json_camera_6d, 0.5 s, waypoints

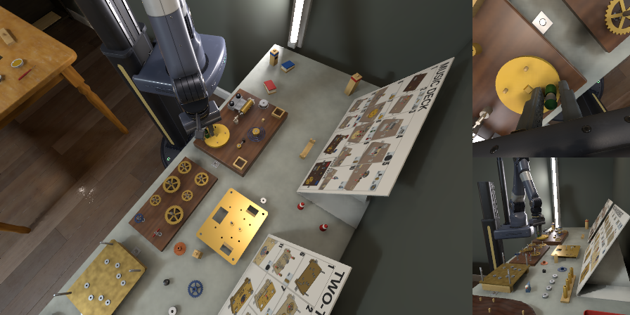R -97 -77 774, 7 43 90, -90 41 -12, 23. Base. Camera 720, -8 -42 -90
{"arm": {"position": [-0.097, -0.077, 0.774], "rotation": [0.422, 0.805, -0.418, -0.904, 0.411, -0.121], "gripper": 0.023}, "base": [0.000, 0.000, 0.000]}

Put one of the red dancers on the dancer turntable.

{"arm": {"position": [-0.094, -0.092, 0.725], "rotation": [0.414, 0.808, -0.420, -0.907, 0.407, -0.110], "gripper": 0.030}, "base": [0.000, 0.000, 0.000]}
